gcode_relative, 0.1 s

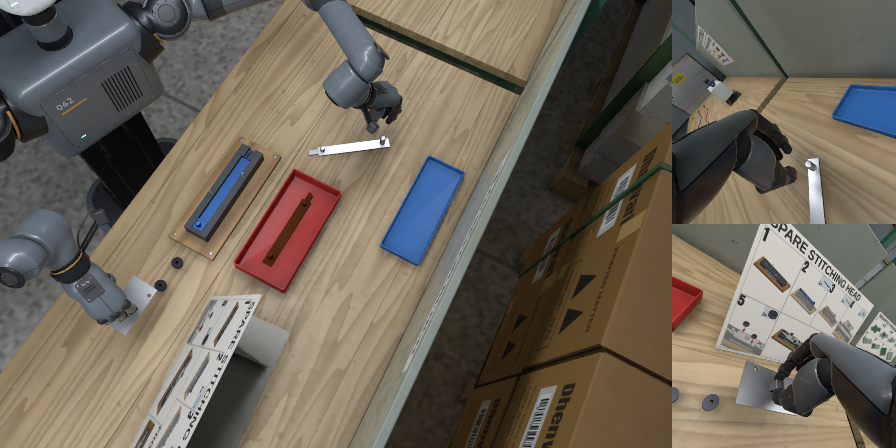R 506 -234 126, 0 0 -100, 100 -8 0, 2, tips 17 32 123, 24 56 125, 6 45 63, -14 43 56. L 540 448 95, 0 0 -100, -13 -99 0, 19, tips 17 -29 124, 25 -64 125, 6 -64 124, -13 -40 67. Base. Camera 932 -127 1140, -25 28 -93, 69 72 3

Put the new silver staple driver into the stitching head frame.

T1 G91 G1 X0.0 Y0.0 Z0.0 A0.0 B0.0 C0.0 S0.0
T2 G91 G1 X-0.2 Y0.5 Z-8.7 A0.3 B0.1 C0.3 S19.0
